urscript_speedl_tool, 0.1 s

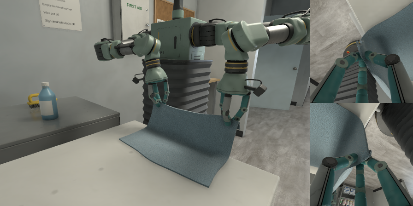R 27 186 692, 21 97 -12, 67 -5 74, 2, tips 0 -17 146, 2 1 147, -8 0 150. L 237 187 497, 3 100 4, -68 5 -73, 0, tips 0 15 146, 3 -1 148, -6 1 148. Camera 302, 0 26 97, 100 -1 0

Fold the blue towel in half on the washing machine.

speedl(in_tool([0.025, -0.172, 0.021, -0.66, -0.03, 0.02]), a=5) # right
rq_move(229) # right
set_thumb([0.000, 0.000, 0.000]) # right
set_index([0.000, 0.000, 0.000]) # right
set_middle([0.000, 0.000, 0.000]) # right
speedl(in_tool([-0.001, 0.160, 0.024, 0.67, 0.02, 0.00]), a=5) # left
rq_move(173) # left
set_thumb([0.000, 0.000, 0.000]) # left
set_index([0.000, 0.000, 0.000]) # left
set_middle([0.000, 0.000, 0.000]) # left
